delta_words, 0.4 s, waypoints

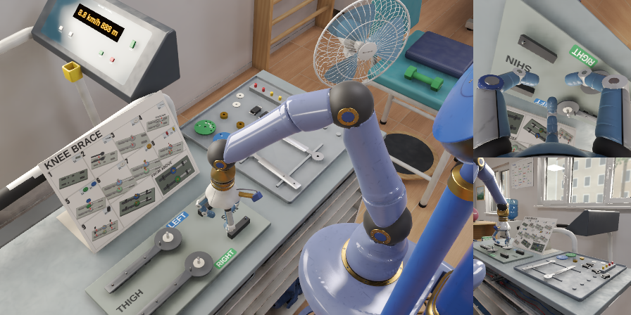R -27 1040 770, 0 100 0, -65 0 -76, 45, tips 0 -30 132, 26 15 132, -26 15 132. Base. Camera 1138, 1 72 69, 100 -1 0

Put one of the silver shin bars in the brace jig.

R right 82 down 7 away 138 cw 1 open 2t500499501i501501500m499500500 B500500500
